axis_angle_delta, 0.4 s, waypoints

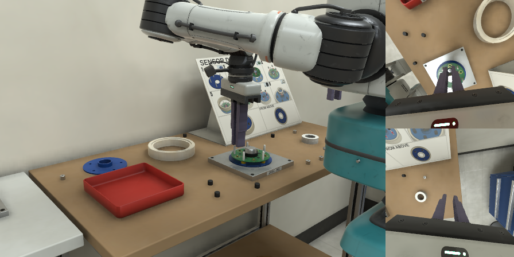R 419 -421 972, 0 0 -100, -29 -96 0, 22. L 411 62 913, 0 0 -100, 96 -27 0, 12. Base. Camera -253 765 1236, 74 -61 -29, -63 -77 0

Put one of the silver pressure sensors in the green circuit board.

right position: 0.0 0.0 0.0
left position: 0.1 0.1 -0.5; rotation: -0.43 -0.90 -0.01 0.1; gripper: 0.0
base: 0.0 0.0 0.0
